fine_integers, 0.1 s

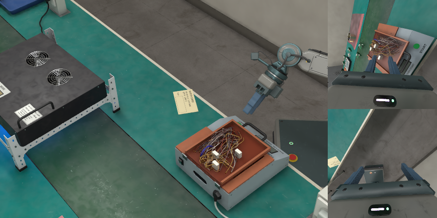R 724 -239 325, 0 0 -100, 0 -100 0, 110. L 423 476 224, 55 44 -71, -30 -69 -66, 34. Camera 488 1674 1394, 12 -71 -70, -99 -11 -6
72376,-23888,32451,31394,-7,-38,11000,42282,47580,22375,-23514,6553,-5946,3367

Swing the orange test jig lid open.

72366,-23911,32447,31402,-9,-21,11000,38270,44156,19106,-21504,7264,-5396,3360
